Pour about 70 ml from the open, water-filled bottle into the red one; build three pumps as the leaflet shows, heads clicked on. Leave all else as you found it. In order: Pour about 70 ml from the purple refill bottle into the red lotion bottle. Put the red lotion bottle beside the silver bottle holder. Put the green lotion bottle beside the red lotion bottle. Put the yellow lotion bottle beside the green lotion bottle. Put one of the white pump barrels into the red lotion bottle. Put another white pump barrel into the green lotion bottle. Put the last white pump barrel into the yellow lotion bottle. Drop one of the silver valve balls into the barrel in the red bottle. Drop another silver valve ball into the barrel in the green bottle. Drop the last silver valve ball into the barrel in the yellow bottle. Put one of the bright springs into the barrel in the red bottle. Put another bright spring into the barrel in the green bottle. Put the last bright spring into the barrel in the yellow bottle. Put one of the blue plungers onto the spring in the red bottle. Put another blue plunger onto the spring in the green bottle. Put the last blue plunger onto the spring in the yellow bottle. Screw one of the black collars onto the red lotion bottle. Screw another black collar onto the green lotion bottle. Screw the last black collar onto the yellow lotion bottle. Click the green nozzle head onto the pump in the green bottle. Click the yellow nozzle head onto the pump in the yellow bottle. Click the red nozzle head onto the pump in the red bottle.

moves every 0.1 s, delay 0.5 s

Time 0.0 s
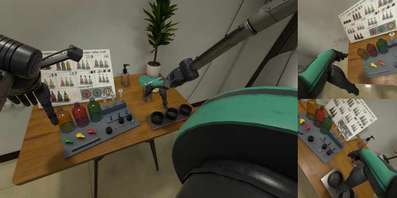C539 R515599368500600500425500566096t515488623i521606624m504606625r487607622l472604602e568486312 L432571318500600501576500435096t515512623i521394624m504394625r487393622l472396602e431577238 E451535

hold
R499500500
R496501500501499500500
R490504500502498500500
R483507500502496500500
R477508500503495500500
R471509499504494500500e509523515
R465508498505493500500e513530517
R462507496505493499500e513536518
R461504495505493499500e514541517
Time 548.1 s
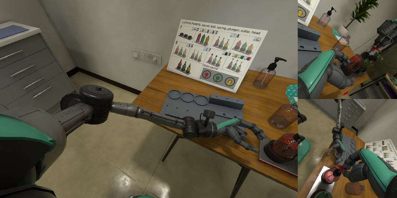C547 R603578295495600502419495558005t515537624i524556625m507557625r490540566l479539559e618549202 L582609297572514431431500428045t515483624i524423625m506423625r490460566l478461560e454571314 E527539

R500501500
hold
hold
Rm501501500
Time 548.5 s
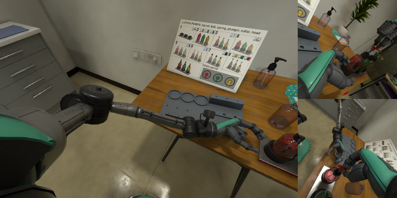C547 R603578294495600502419495558004t515537624i524556625m506556625r490540566l479539559e618549201 L582609297572514431431500428045t515483624i524423625m506423625r490460566l478461560e454571314 E527539

hold
hold
R500501500
R500502500
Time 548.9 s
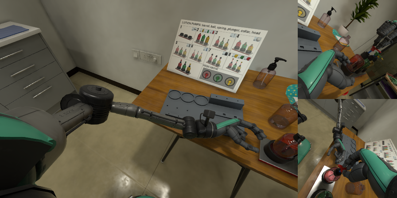C547 R603579294495600502419495558004t515537624i524556625m506556625r490540566l479539559e618550201 L582609297572514431431500428045t515483624i524423625m506423625r490460566l478461560e454571314 E527539

R500502500
R500502500m499500500
R500503500
hold
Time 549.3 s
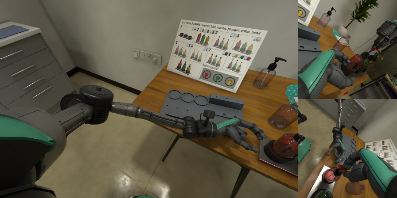C547 R603579294495600502419495558004t515537624i524556626m507556625r490540566l479539559e618550201 L582609297572514431431500428045t515483624i524423625m506423625r490460566l478461560e454571314 E527539

Rt500500501i501499500
Rm500501501
hold
hold
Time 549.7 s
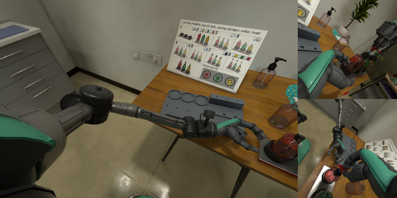C547 R603579294495600502419495558004t515537624i524556626m507556625r490540566l479539559e618550201 L582609297572514431431500428045t515483624i524423625m506423625r490460566l478461560e454571314 E527539

hold
R501502499502500501500
R501502498504500501500t499500499i499500499m501501501
R501502497505500501500
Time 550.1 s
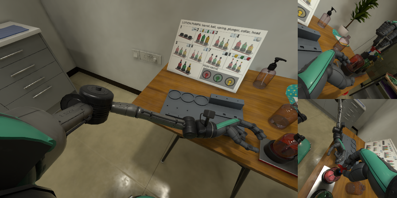C547 R603579295495600502419495558004t515537625i524556626m506556625r490540566l479539559e618550201 L582609297572514431431500428045t515483624i524423625m506423625r490460566l478461560e454571314 E527539

R501502497506500502500
R501502497506500502500
R502502497506500502500t500501500
R501502497506500502500i499500500m500499500
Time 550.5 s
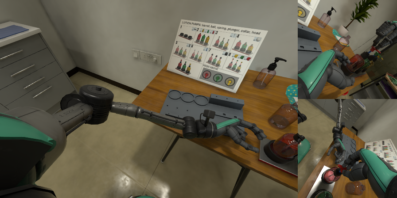C547 R603579295495600503419495558004t515537625i525556626m506556625r490540566l479539559e618550201 L582609297572514431431500428045t515483624i524423625m506423625r490460566l478461560e454571314 E527539

R501502497505500501500t501505499i499499500m499497499r500500499l500500499
R500502498503500501500t501508498i499497499m499495498r500500497l500500497
Rt501507498
Rt500504498m500497499r500500497l501500497
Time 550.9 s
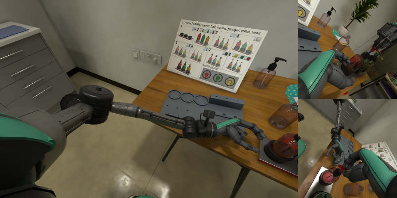C547 R603579294493599512419487557005t515537624i524557625m507556625r490540566l479539559e618549196 L582609297572514431431500428045t515483624i524423625m506423625r490460566l478461560e454571314 E527539

R501501500t500501499i500498499m501500500r500500497
Rt500499500i500499500l500501498
Rm500501500r500501498
Rt500502500i500498500m499500500l500501499
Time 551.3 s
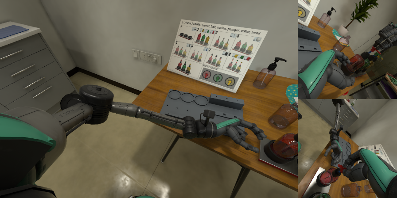C546 R603580293491598519419481556001t515540624i523557625m506555625r490540565l479539558e618548192 L582609297572514431431500428045t515483624i524423625m506423625r490460566l478461560e454571314 E527539

Ri500498499r500501498l500501499
hold
R500502500t500499500r499501499
R500503500i500499500m501501501r499501500l500499500
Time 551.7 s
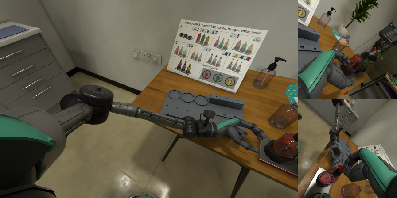C547 R604580293490598519420481556000t515541623i523557625m507553624r490540561l479540555e618548192 L582609297572514431431500428045t515483624i524423625m506423625r490460566l478461560e454571314 E527539

R500504500t500498500r500500501l500499501
R500505500t500499500r500500502
R500506500l501500501
R500506500t500501500
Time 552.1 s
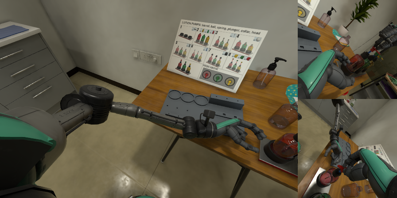C547 R604580293490598519420481556000t515542623i524557625m506553624r490541559l478541554e618548192 L582609297572514431431500428045t515483624i524423625m506423625r490460566l478461560e454571314 E527539

Rm500501501
Rr500500499
hold
R500503500m500502501
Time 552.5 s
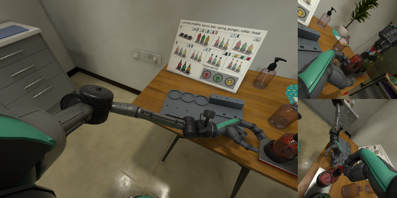C546 R603580293490598519420481556000t515540623i524556625m506552624r490541560l478540554e618548192 L582609297572514431431500428045t515483624i524423625m506423625r490460566l478461560e454571314 E527539

Rt500499500r500500501
R500503501497500499500l500500501
R500503502495500498500
R500503502494500498500
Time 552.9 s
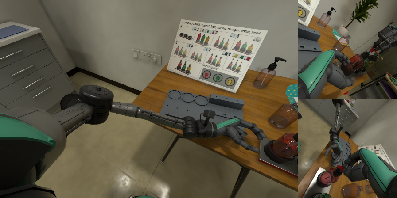C547 R603581293490598519420481556000t515541623i524556625m506552624r490542561l479540555e618549192 L582609297572514431431500428045t515483624i524423625m506423625r490460566l478461560e454571314 E527539

R500504502494500498500t500502500m500501501
R500504501495500499500i499498499r500500499l500500499
R500505501496500499500t500503499r500500498l500500498
R500506500t500501500i500499500
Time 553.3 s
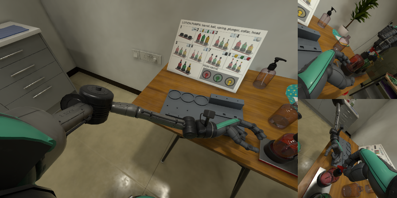C546 R603581293490598518420482557000t515540623i524556625m506552623r490541561l479540555e618549192 L582609297572514431431500428045t515483624i524423625m506423625r490460566l478461560e454571314 E527539

R501507500m500502501
R501507500l501500500
R501508500t500499500r500500501l501500501
Ri499500500m500503502r500500502
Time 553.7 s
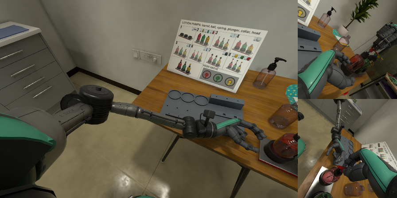C546 R603581294493599511419488558000t515541623i524556625m506552623r490542561l478540555e618550196 L582609297572514431431500428045t515483624i524423625m506423625r490460566l478461560e454571314 E527539

Rt500498500l500500502
Rr500499502
Rt500501500m500502502
Rt500503499i500498499m500501501r500500499l500500499
